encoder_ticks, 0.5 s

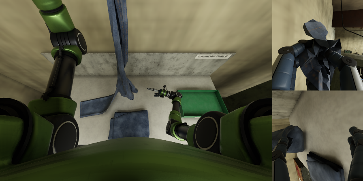R joints 24 4 65 93 -96 61, 508 -165 142, 35 74 -57, -9 -58 -81, 126, tips 0 -75 146, 12 74 147, -12 74 147. L joints 9 82 99 120 -71 75, 493 70 1161, 33 -85 41, -93 -36 0, 0, tips 0 8 142, 12 -10 145, -12 -8 144. Torso joints 819. Base. Head 0 63. Camera 99 0 984, 45 0 -89, 0 -100 0
2320,2093,2793,3102,955,2747,126,0,-75,146,12,74,147,-12,74,147,2153,2983,3180,3417,1240,2904,0,0,8,142,12,-10,145,-12,-8,144,819,0,0,2048,2049,2765

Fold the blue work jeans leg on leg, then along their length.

2321,2093,2793,3102,955,2747,126,0,-75,146,12,74,147,-12,74,147,2141,3054,3132,3391,1291,2886,0,0,-8,133,12,4,138,-12,5,138,819,0,0,2048,2049,2765
